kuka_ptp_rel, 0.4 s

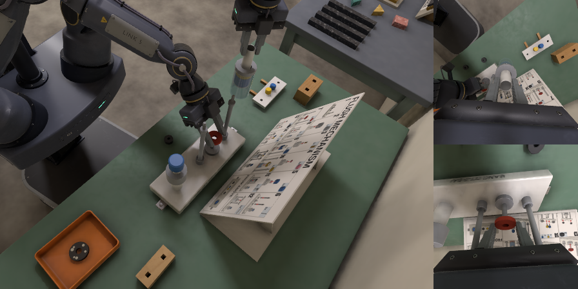R joints -66 65 -44 79 -3 35 51, 568 96 105, 56 -9 -82, 15 99 0, 41. L joints -5 32 2 55 -21 95 -43, 551 261 279, 0 0 -100, 74 67 0, 25. Torso joints 405. Base. Camera 714 -297 758, -17 49 -86, 86 50 11

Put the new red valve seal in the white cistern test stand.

R: PTP_REL {A1 0.61, A2 2.85, A3 0.42, A4 1.14, A5 0.43, A6 -3.76, A7 1.36}
R: GRIP(35.2)
L: PTP_REL {A1 0.01, A2 0.08, A3 0.00, A4 -0.10, A5 0.00, A6 0.03, A7 -0.02}
L: GRIP(16.1)
